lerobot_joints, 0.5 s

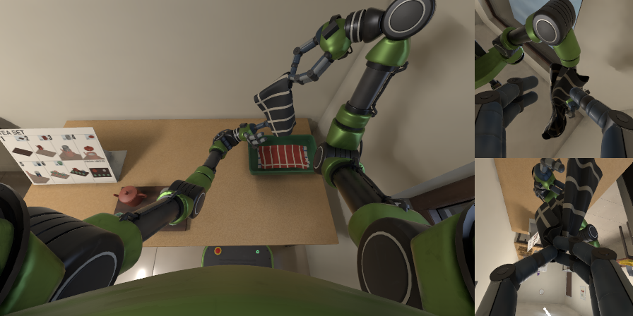R joints 12 44 116 61 -110 -152, 547 -141 1322, -14 65 -74, -91 -38 -16, 0, tips 0 -4 140, 12 8 144, -12 7 144. L joints -17 25 49 -52 77 1, 523 -98 1098, -46 -58 67, 79 -62 0, 42, tips 0 30 145, 12 -29 147, -12 -29 146. Torso joints 667. Base. Camera 101 0 1655, 48 1 -88, 2 -100 0
{"right_j1.pos": 12.1, "right_j2.pos": 44.5, "right_j3.pos": 116.2, "right_j4.pos": 61.4, "right_j5.pos": -109.7, "right_j6.pos": -152.1, "right_grip.pos": 0, "right_thumb_x.pos": 0.0, "right_thumb_y.pos": -4.3, "right_thumb_z.pos": 140.3, "right_index_x.pos": 11.5, "right_index_y.pos": 7.8, "right_index_z.pos": 144.3, "right_middle_x.pos": -11.5, "right_middle_y.pos": 7.3, "right_middle_z.pos": 143.9, "left_j1.pos": -16.5, "left_j2.pos": 24.5, "left_j3.pos": 49.0, "left_j4.pos": -51.9, "left_j5.pos": 77.0, "left_j6.pos": 1.5, "left_grip.pos": 33, "left_thumb_x.pos": 0.0, "left_thumb_y.pos": 30.2, "left_thumb_z.pos": 145.3, "left_index_x.pos": 11.5, "left_index_y.pos": -28.5, "left_index_z.pos": 146.5, "left_middle_x.pos": -11.5, "left_middle_y.pos": -28.5, "left_middle_z.pos": 146.5, "t1.pos": 666.9, "forward.pos": 0.0, "left.pos": 0.0, "turn_left.pos": 0.0}

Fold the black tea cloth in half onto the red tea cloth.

{"right_j1.pos": 12.1, "right_j2.pos": 44.5, "right_j3.pos": 116.2, "right_j4.pos": 61.4, "right_j5.pos": -109.6, "right_j6.pos": -152.2, "right_grip.pos": 0, "right_thumb_x.pos": 0.0, "right_thumb_y.pos": 13.5, "right_thumb_z.pos": 129.5, "right_index_x.pos": 11.5, "right_index_y.pos": -9.8, "right_index_z.pos": 135.4, "right_middle_x.pos": -11.5, "right_middle_y.pos": -9.0, "right_middle_z.pos": 135.9, "left_j1.pos": -19.4, "left_j2.pos": 21.0, "left_j3.pos": 58.8, "left_j4.pos": -52.1, "left_j5.pos": 70.9, "left_j6.pos": 4.9, "left_grip.pos": 32, "left_thumb_x.pos": 0.0, "left_thumb_y.pos": 29.1, "left_thumb_z.pos": 145.3, "left_index_x.pos": 11.5, "left_index_y.pos": -27.5, "left_index_z.pos": 146.5, "left_middle_x.pos": -11.5, "left_middle_y.pos": -28.7, "left_middle_z.pos": 146.0, "t1.pos": 666.9, "forward.pos": -0.1, "left.pos": 0.2, "turn_left.pos": 0.0}
